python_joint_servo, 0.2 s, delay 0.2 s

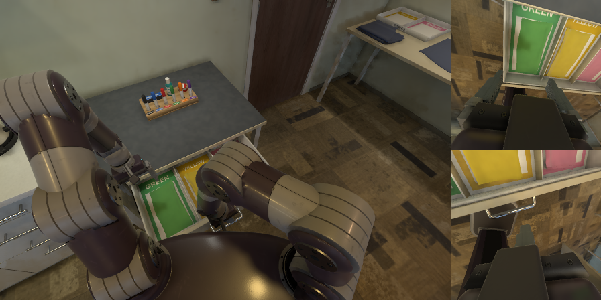R joints -54 21 64 86 -36 26 59, 254 -18 829, 9 -31 -95, 48 -82 31, 0. L joints 26 30 15 116 12 27 -7, 348 305 933, -8 -14 -99, 50 -86 9, 92. Torso joints 750. Base. Head 0 54. Camera 14 2 1616, 58 0 -81, 0 -100 0
right.servo_j([-0.942, 0.360, 1.116, 1.502, -0.623, 0.448, 1.029])
right.gripper.move(0.000)
left.servo_j([0.449, 0.525, 0.254, 2.029, 0.210, 0.471, -0.122])
left.gripper.move(0.092)
torso.move(0.750)
base.move(0.000, 0.000, 0.000)
head.move(0.000, 0.950)

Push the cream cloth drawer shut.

right.servo_j([-0.947, 0.393, 1.180, 1.453, -0.680, 0.402, 1.098])
